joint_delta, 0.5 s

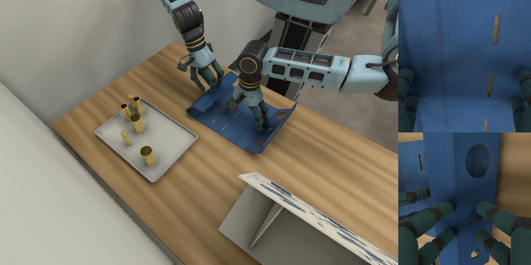R joints 65 53 -81 117 -98 67 -28, 403 -91 68, 1 39 -92, -1 -92 -39, 25, tips 19 -21 131, 19 21 131, -19 20 131, -19 -21 131. L joints 70 26 -91 103 -111 88 -12, 404 58 18, 0 7 -100, 0 -100 -7, 112, tips 19 66 131, 19 -66 131, -19 -66 131, -19 67 131. Torso joints 680. Base. Camera 840 243 594, -41 -38 -83, -63 77 -3

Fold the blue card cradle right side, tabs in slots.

R427590524477600393329487t500501500i500500501m500500500r500502499 L500483490482495511505500t500499501i500499500m500500500r500498501 B500500500
